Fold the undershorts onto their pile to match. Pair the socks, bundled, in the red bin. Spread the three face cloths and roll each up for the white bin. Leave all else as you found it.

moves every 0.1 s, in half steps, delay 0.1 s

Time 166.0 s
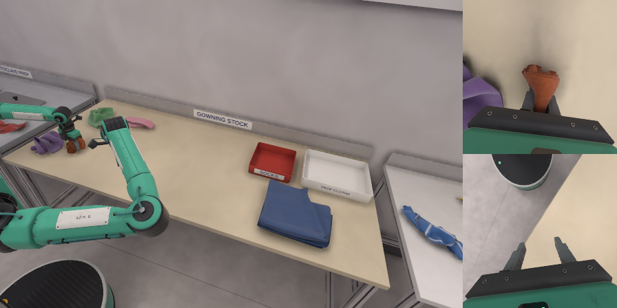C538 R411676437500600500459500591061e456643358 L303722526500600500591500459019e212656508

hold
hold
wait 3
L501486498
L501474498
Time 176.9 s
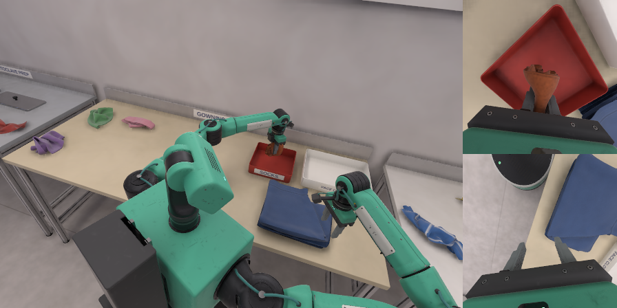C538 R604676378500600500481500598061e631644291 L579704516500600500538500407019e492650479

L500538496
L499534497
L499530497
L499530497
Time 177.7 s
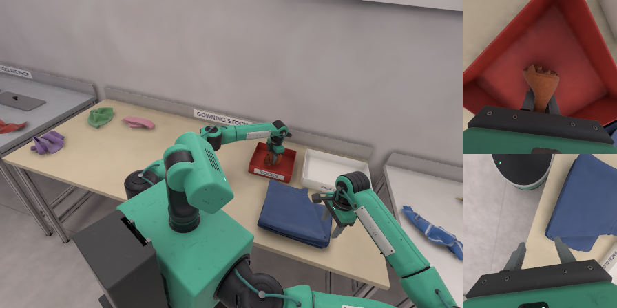C538 R604676378500600500481500598061e631644291 L579719515500600500537500407019e493658479

L498506499
hold
hold
hold
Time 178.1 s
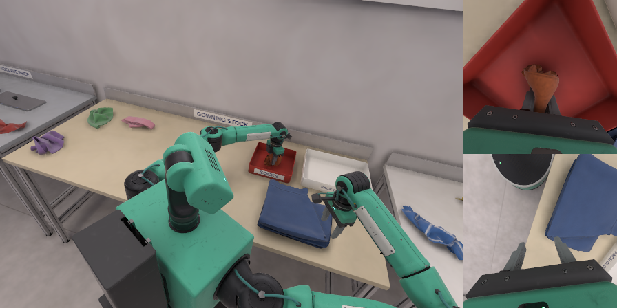C538 R604676378500600500481500598061e631644291 L579720515500600500537500407019e493658478

hold
L496500499500500500510
L496500499500500500503
L496500499500500500506
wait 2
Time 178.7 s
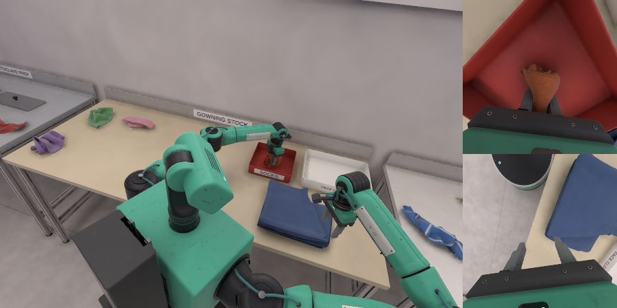C538 R604676378500600500481500598061e631644291 L579720515500600500538500407028e493658478

hold
L498498499500500500512
hold
L496498499500500500512
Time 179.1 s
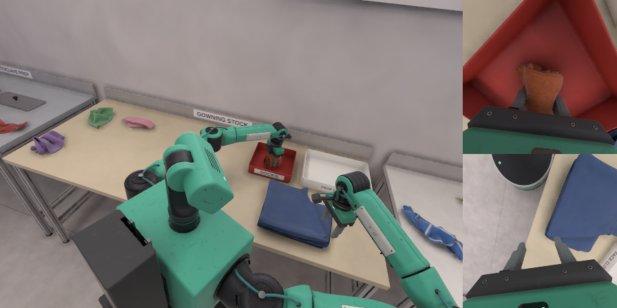C538 R604676378500600500481500598061e631644291 L579721515500600500538500407046e493658478

hold
L496496499
L498494499
L498490499
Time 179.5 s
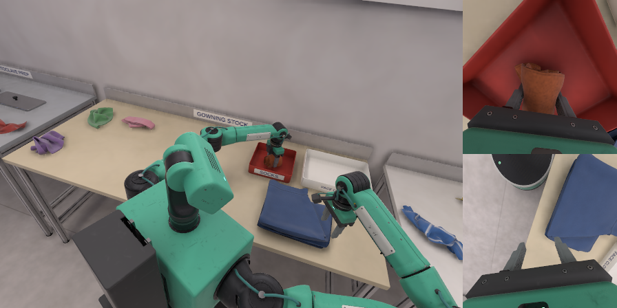C538 R604676378500600500481500598061e631644291 L579720515499600500538500407058e493658478

L496484499
L496478499501500498503
L496472499
L498468499
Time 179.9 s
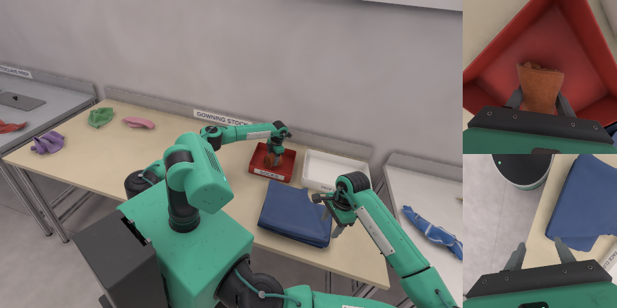C538 R604676378500600500481500598061e631644291 L579718515500600500538500407061e493657479

L498464499
L496458499
L493452495
L489444494
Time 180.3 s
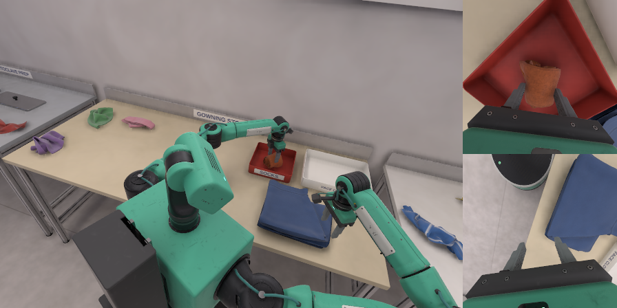C538 R604676378500600500481500598061e631644291 L579710515500600500538500407061e492653479

L483432489
L477422487
L474410484
L474410484
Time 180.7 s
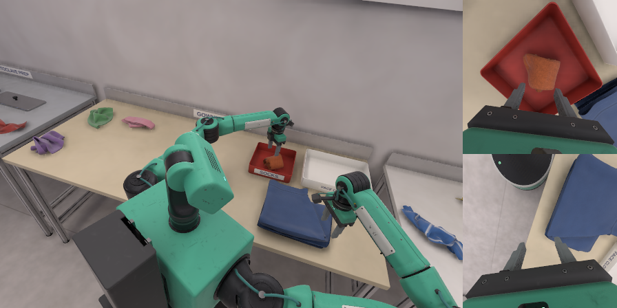C538 R604676378500600500481500598061e631644291 L577697513500600501538500407061e488646481

L483442489
L493480495
hold
hold
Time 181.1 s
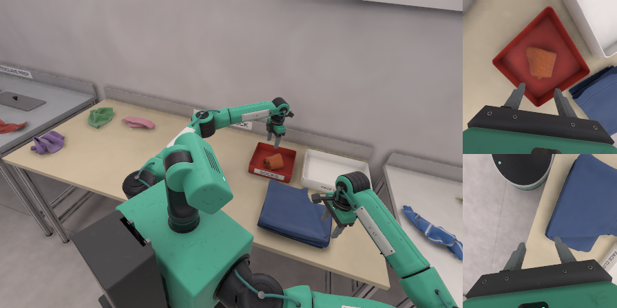C538 R604676378500600500481500598061e631644291 L574685511500600500538500407061e485641482

hold
hold
hold
B499503501
B497509504
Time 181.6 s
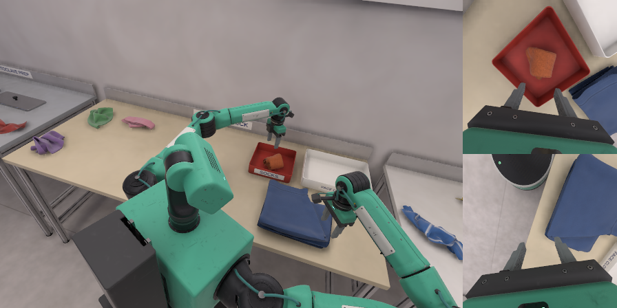C538 R604676378500600500481500598061e631644291 L574685511500600500538500407061e485641482

B495516507
B492523509
B490529512
B488535514
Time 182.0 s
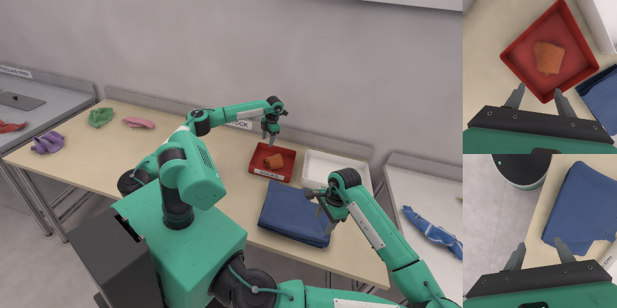C538 R598676383500600500479500598061e626644297 L565685516500600500540500408061e476641485

B486540517
B484546519
B482551521
B480555523
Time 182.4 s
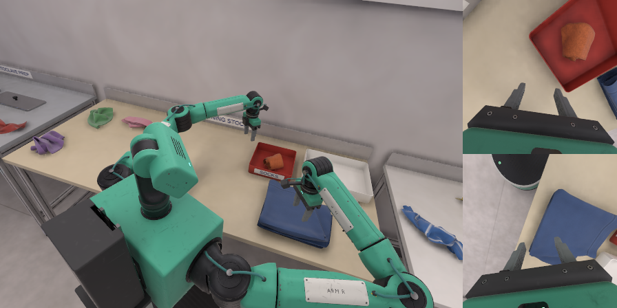C538 R579676396500600500474500597061e611644311 L540685527500600500544500410061e453641492

B479559525
B478562527
L496498499500502500500 B477565527
B476567528
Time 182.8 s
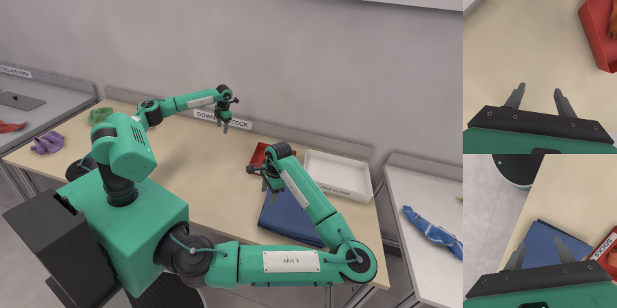C538 R550676413500600500467500595061e588644332 L501685541500600500550500414061e417641500

L496498499500500500500 B475569529
L496498499 B475569530
B475569529
B475569529
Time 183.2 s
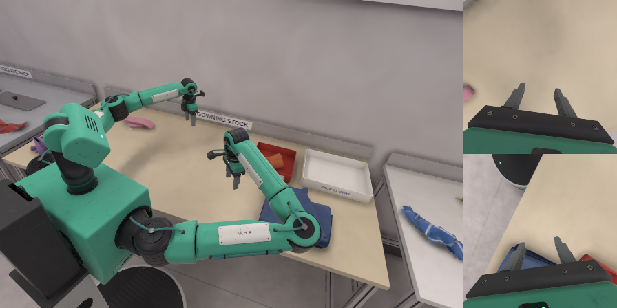C538 R514676431500600500459500591061e560644353 L455685554500600500557500418061e375641506

B475568529
B476567528
B477564527
B478561526
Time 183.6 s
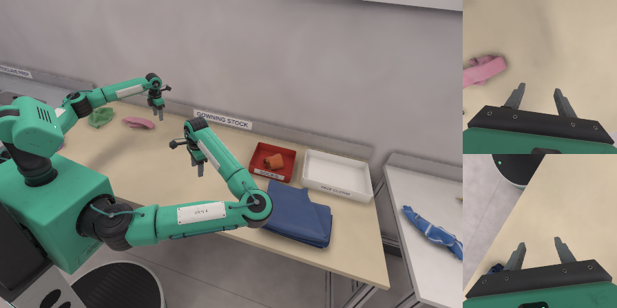C538 R473676447500600500451500587061e522644376 L402685564500600500565500424061e323641508

B479557524
B481553522
B483549521
B485544519
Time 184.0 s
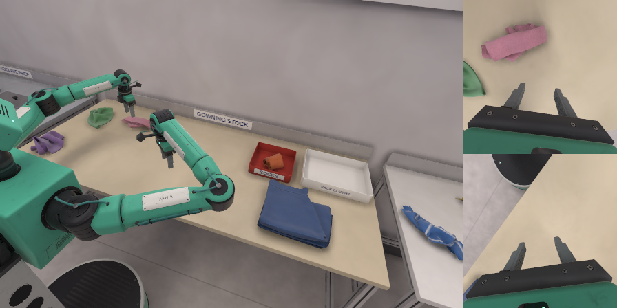C538 R442676457500600500445500583061e497644388 L363685568500600500570500429061e289641507

L501498498 B487538516
B489532513
B491526511
B493520508
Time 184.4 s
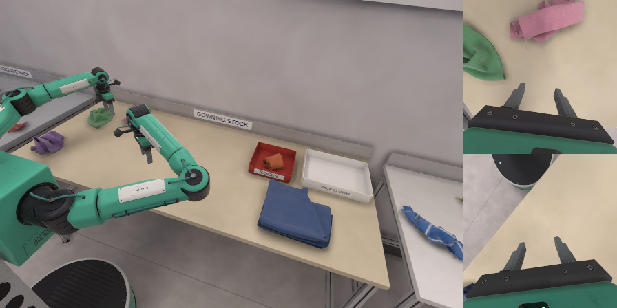C538 R423676461500600500441500581061e484644394 L339685570500600500573500432061e272641506

B496513505
B498506503
hold
hold
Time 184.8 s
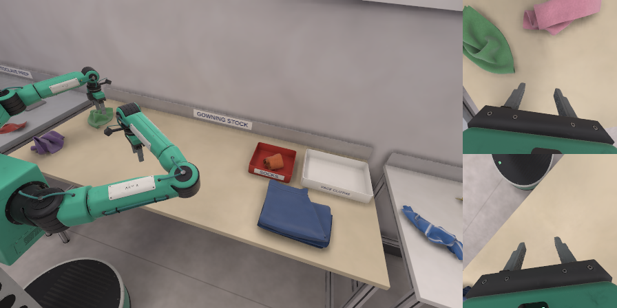C538 R415676463500600500440500580061e477644397 L329685570500600500574500433061e263641505

hold
hold
hold
hold
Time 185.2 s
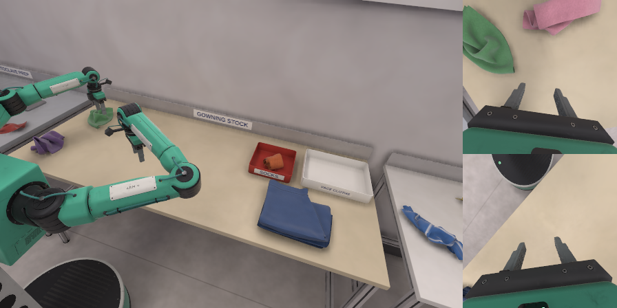C538 R415676463500600500440500580061e477644397 L330685569500600500574500433061e263641505

hold
L467498473500506500500
L438500447500512500496
L423500437501514498500
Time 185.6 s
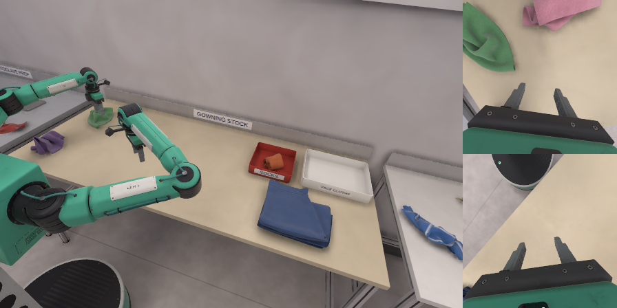C538 R416676463500600500440500580061e477644397 L326685566499600500572501431058e259641505

L427502437500514500500
L431504438500514500500
L434506437500514500495
L435508440498512499500
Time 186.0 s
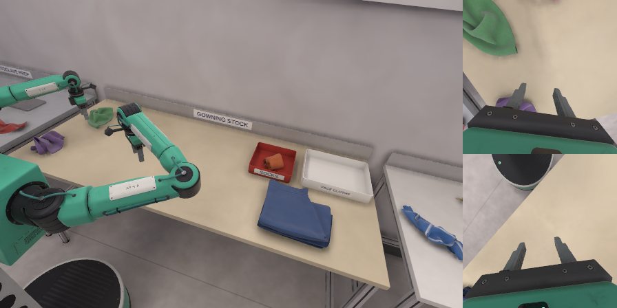C538 R415676463500600500440500580061e477644397 L311686553500600501565501424052e237642501

L438508438497514501500
L439508439497514501500
L441510440500514500495
L445516441500512500500
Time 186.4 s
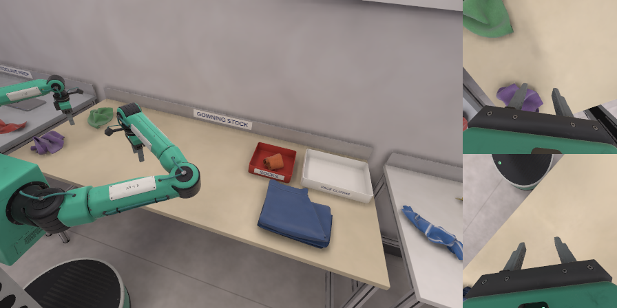C538 R415676463500600500440500580061e477644397 L298688541500600500557500418047e220644496

L448520440499512502500
L448526440497512501500e441508463
L449530443498510499495
L453536444500510500500
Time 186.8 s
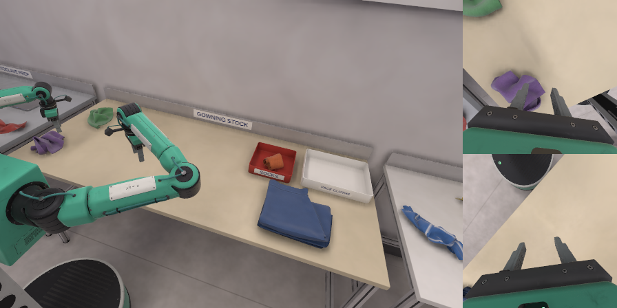C538 R415676463500600500440500580061e477644397 L287693528500600500549500413042e206647488

L455542443499512502500
L457546444499512502500
L461544449498510499500
L476526468
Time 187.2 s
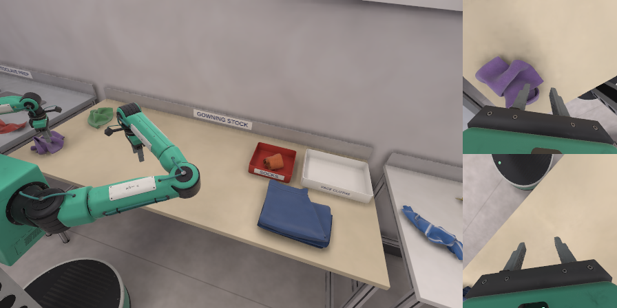C538 R415676463500600500440500580061e477644397 L278702517500600500542500409042e194651479

L492508486500502500497
hold
hold
hold
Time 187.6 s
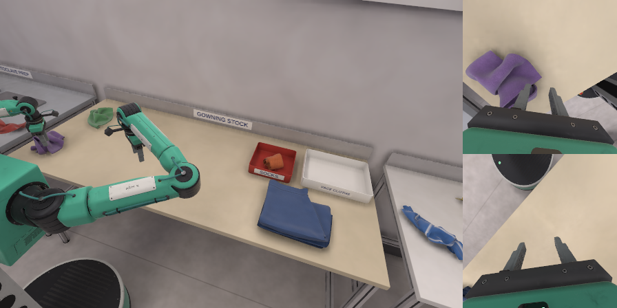C538 R415676463500600500440500580061e477644397 L276704514500600500540500408039e191652476

hold
L499516504502502501503
L501532509504504501505
L503540510506504502500
L503540510506504502500
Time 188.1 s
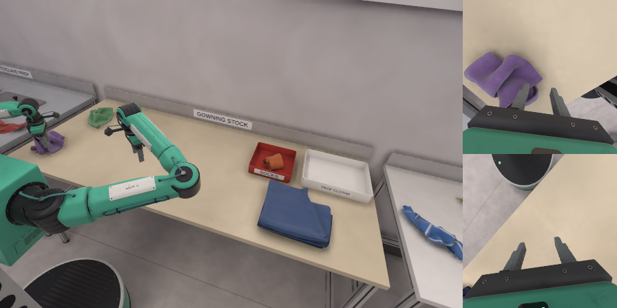C538 R415676463500600500440500580061e477644397 L276708515499600501539501408044e191653476

L501540509506504502500
L501538509506504502500
L500528504
L500518500
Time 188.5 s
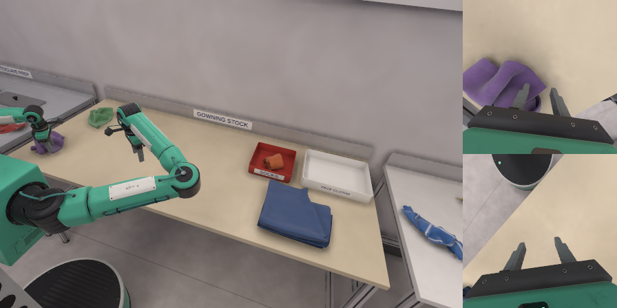C538 R415676463500600500440500580061e477644397 L276717517498600505536506407044e192656477

L498512499
L499510497
L501506498
hold
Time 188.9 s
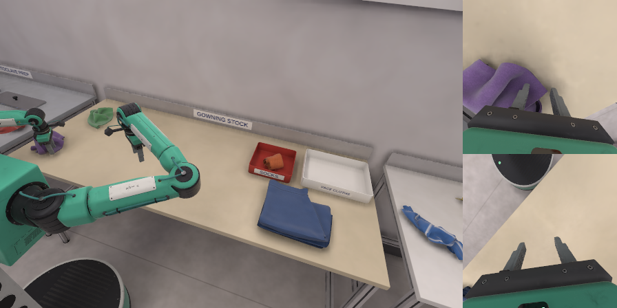C538 R415676463500600500440500580061e477644397 L276720517498600506536506407044e192658477

hold
hold
L499502497e503492503
L499508497e505494504
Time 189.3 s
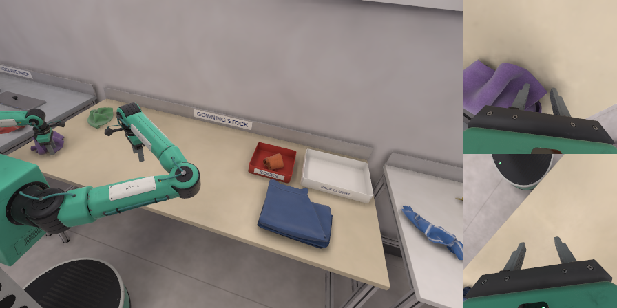C538 R415676463500600500440500580061e477644397 L276721517498600506536506407044e192657478

L500508500e505500504
L501508498e505504504
L499504497e500506500
hold
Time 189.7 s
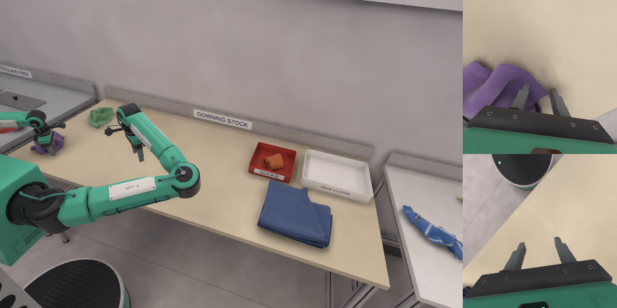C538 R415676463500600500440500580061e477644397 L276723517498600506536506407044e193657478

hold
hold
hold
L500498500500500500497
L499500502500500500492
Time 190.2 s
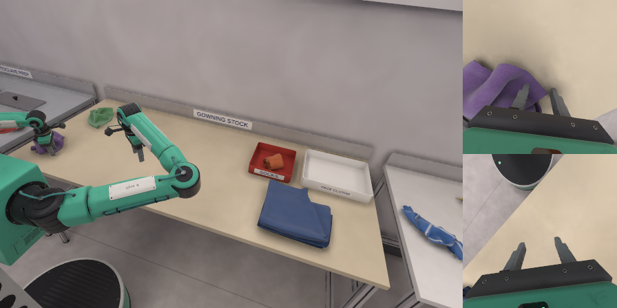C538 R415676463500600500440500580061e477644397 L276723517498600506536506407044e192658477

hold
L497500501502500501495
hold
L497500501502500501495
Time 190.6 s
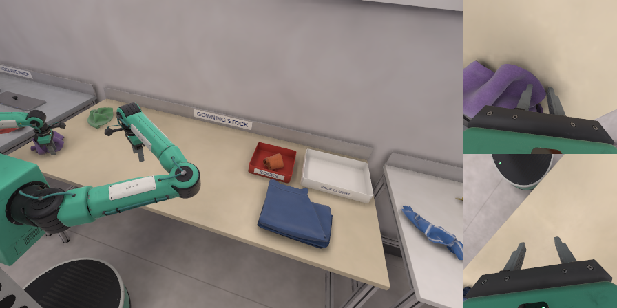C538 R415676463500600500440500580061e477644397 L276723518497600507536507407031e193658478

hold
L499500502500500500496
hold
L499500502502500501495
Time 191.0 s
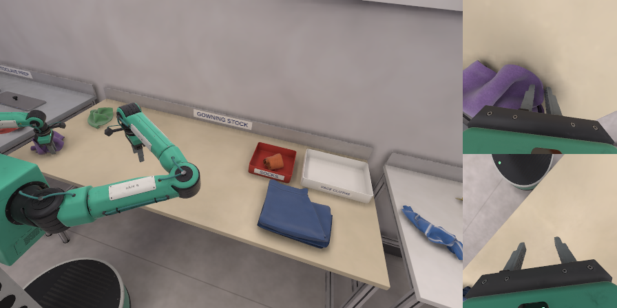C538 R415676463500600500440500580061e477644397 L276723519497600507536508407022e193658478

hold
L498500499500500500496
L498500499500500500500
L498500499502500501496
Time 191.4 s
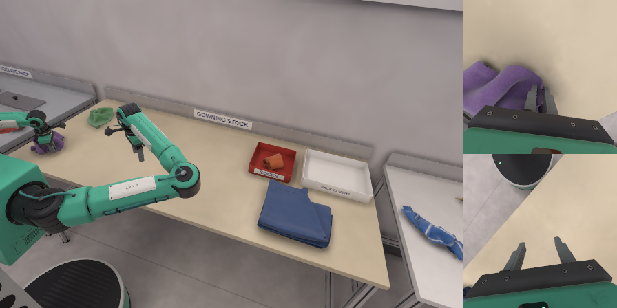C538 R415676463500600500440500580061e477644397 L276723519497600508536508407013e193658478

hold
L500500500500500500497
L500500500500500500500
L498500499502500501500
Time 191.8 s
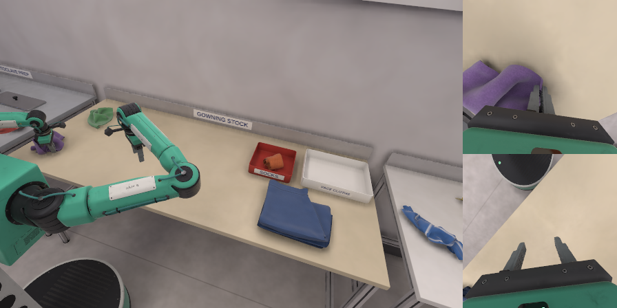C538 R415676463500600500440500580061e477644397 L276723519497600508536509407005e193658478

hold
hold
L501500498500500500490
hold
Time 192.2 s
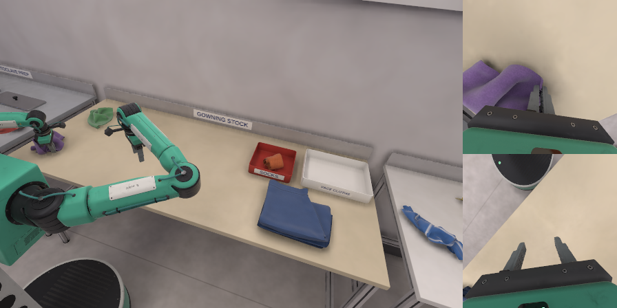C538 R415676463500600500440500580061e477644397 L276723519496600509536510407004e193658478

hold
L501486498496502499500
L501472496492504497500
L502462494492504497500
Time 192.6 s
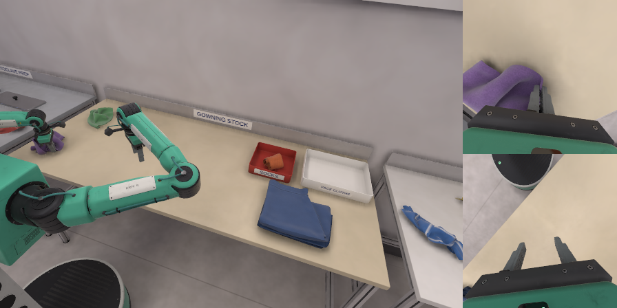C538 R415676463500600500440500580061e477644397 L276721519497600507535508407004e193657478

L503456492492502497500
L503452492492502497500
L504450495491504497500
L508446496494508498500
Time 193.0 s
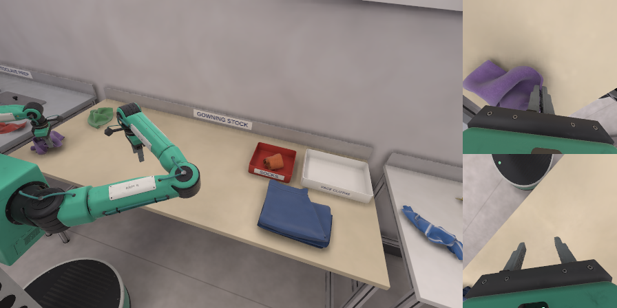C538 R415676463500600500440500580061e477644397 L276712518499600502533502406004e192655478

L510442495498512499500
L515434495500514500500e513474511
L520430497500514500500e518468515
L525426496500514500500
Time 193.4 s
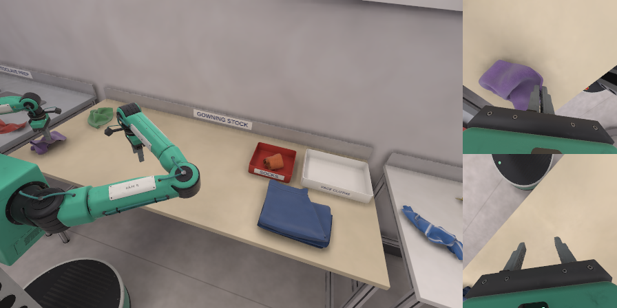C538 R415676463500600500440500580061e477644397 L279699518500600501525500403004e194651479

L529422496499514502500
L532420495499514502500
L534418495500514500500
L536418494500514500500
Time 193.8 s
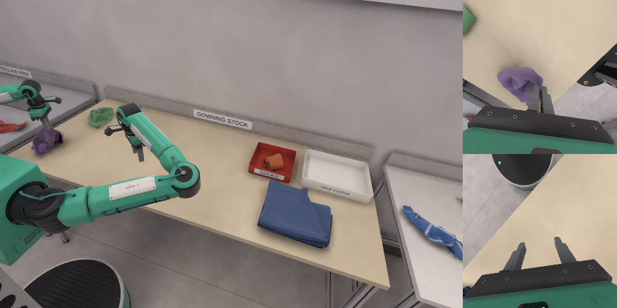C538 R415676463500600500440500580061e477644397 L286683518500600500515500401004e200645483

L536420494500514500500
L538422495500514500500e542454520
L538424495500514500500e540440513
L538426495500514500500e541436509
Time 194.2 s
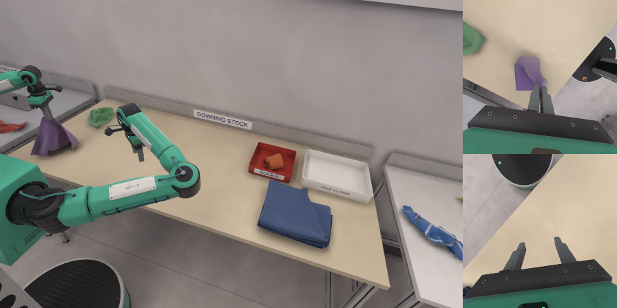C538 R415676463500600500440500580061e477644397 L294666517500600500506500400004e208637488

L540428496500516500500e542430503
L542430496500516500500e543428499
L544430495500516500500e548432498
L546432496500516500500e551432495
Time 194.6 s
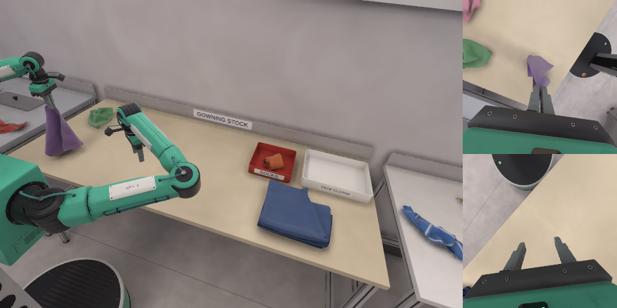C538 R415676463500600500440500580061e477644397 L303651517500600500495500400004e216621488

L548430497501516498500e553436494
L551430495501514498500e557436491
L553434496500514500500e562444493
L555434497500516500500e566444490
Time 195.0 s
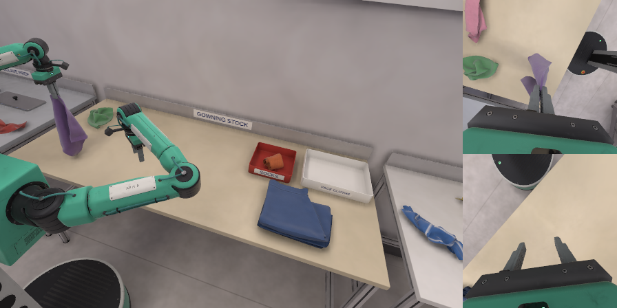C538 R415676463500600500440500580061e477644397 L313636517500600500484500401004e227607486

L556434497500516500500e569446487
L559434496500516500500e573452487
L555440495500514500500e571452481
L534462495503510499500e544466484
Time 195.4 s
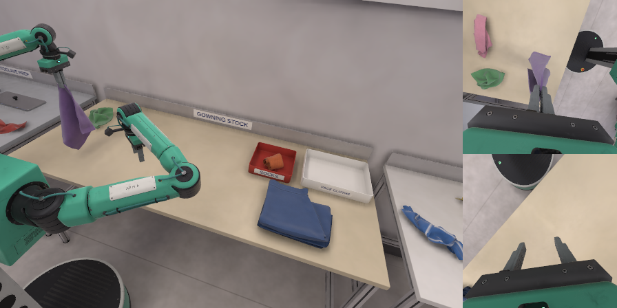C538 R415676463500600500440500580061e477644397 L326622516500600499473499404004e241596484

L510484497503504499500e517488494
Le504502501
hold
hold
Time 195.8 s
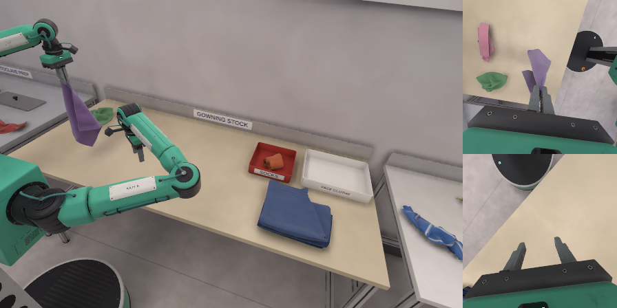C538 R415676463500600500440500580061e477644397 L329619516500600500470500404004e247591481

hold
hold
hold
hold
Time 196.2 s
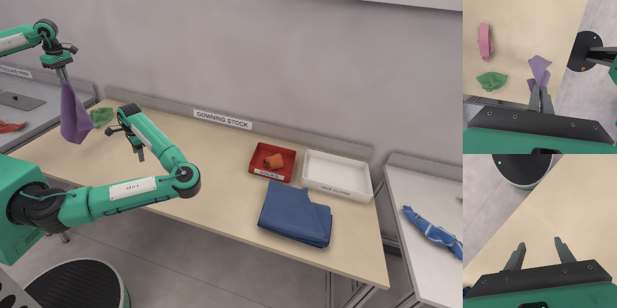C538 R416676463500600500440500580061e477644397 L329619516500600500470500404004e247591481

hold
hold
hold
hold
